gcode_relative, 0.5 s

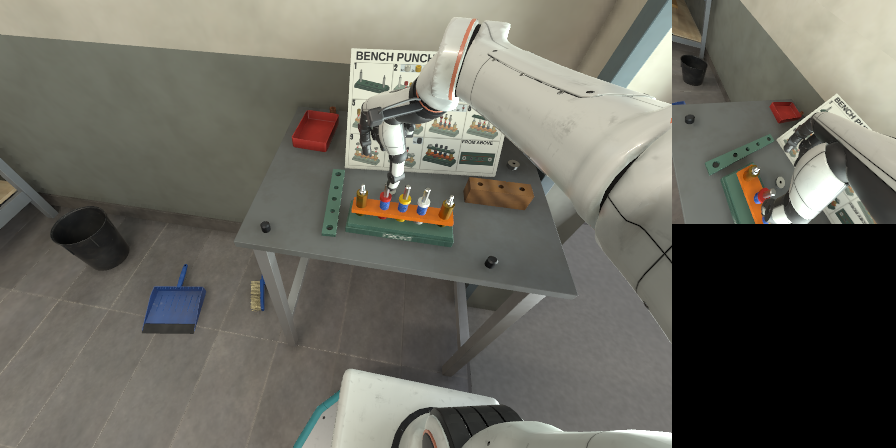R 526 179 173, 1 0 -100, 83 55 1, 61, tips 21 10 177, 21 123 178, 9 61 105, -14 57 94, -30 56 85. Base. Camera 15 171 597, 62 12 -78, 19 -98 0

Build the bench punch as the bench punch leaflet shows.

G91 G1 X20.6 Y48.5 Z-3.4 A-0.2 B0.4 C18.6 S31.8
M100 (thumb) 0.9 13.8 -15.9
M100 (index) 1.5 -15.4 -18.8
